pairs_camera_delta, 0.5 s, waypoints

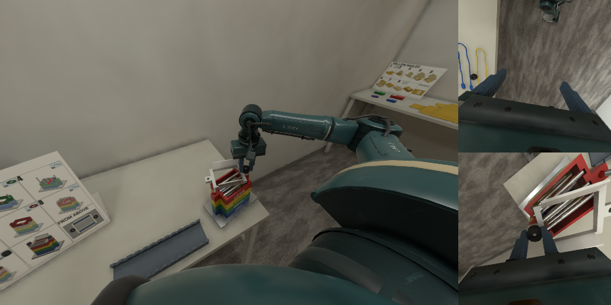R 64 58 575, 0 77 64, -98 12 -15, 27. L -443 425 38, 0 77 64, 53 55 -65, 110. Base. Head -32 40. Camera 577, 0 -77 -64

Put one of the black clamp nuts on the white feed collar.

R: position x=+0 y=-2 z=+1 rotation rx=+0.0 ry=-37.7 rz=-31.6 grip=-8 | L: position x=+0 y=+0 z=+1 | base forward=+0 left=+0 turn_left=+0.0
